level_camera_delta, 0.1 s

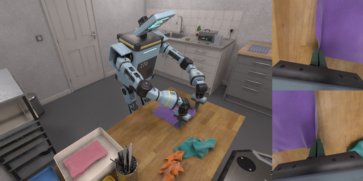R 310 871 834, -2 100 2, 72 2 -70, 2. L 505 869 1035, -1 100 2, -72 -2 70, 2. Base. Camera 1651, -2 54 84, 100 4 0

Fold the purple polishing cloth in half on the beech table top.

R486480515501500500498 L487480515501500502498 B500500500
